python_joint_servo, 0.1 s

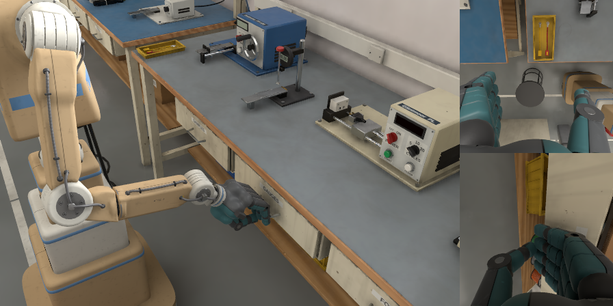R joints -16 22 97 24 -36 -4, 456 -394 20, 71 -1 -71, 71 1 71, 0, tips 0 -12 180, 43 6 183, 14 6 183, -14 6 183, -43 6 183. L joints -62 147 44 -7 75 -132, 473 700 461, 3 0 -100, 0 -100 0, 156, tips 0 97 180, 43 -93 183, 14 -93 183, -14 -93 183, -43 -93 183. Torso joints 523. Camera -115 -1193 942, 42 70 -58, 86 -52 0
right.servo_j([-0.273, 0.380, 1.695, 0.416, -0.620, -0.062])
right.gripper.move(0.000)
right.move_thumb(0.000, -0.012, 0.180)
right.move_index(0.043, 0.006, 0.183)
right.move_middle(0.014, 0.006, 0.183)
right.move_ring(-0.014, 0.006, 0.183)
right.move_little(-0.043, 0.006, 0.183)
left.servo_j([-1.085, 2.560, 0.765, -0.129, 1.314, -2.308])
left.gripper.move(0.156)
left.move_thumb(0.000, 0.097, 0.180)
left.move_index(0.043, -0.093, 0.183)
left.move_middle(0.014, -0.093, 0.183)
left.move_ring(-0.014, -0.093, 0.183)
left.move_little(-0.043, -0.093, 0.183)
torso.move(0.523)

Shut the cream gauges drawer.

right.servo_j([-0.264, 0.380, 1.689, 0.418, -0.625, -0.064])
right.move_thumb(0.000, -0.011, 0.180)
right.move_index(0.043, 0.007, 0.183)
right.move_middle(0.014, 0.007, 0.183)
right.move_ring(-0.014, 0.007, 0.183)
right.move_little(-0.043, 0.007, 0.183)
left.servo_j([-1.086, 2.561, 0.764, -0.129, 1.314, -2.308])
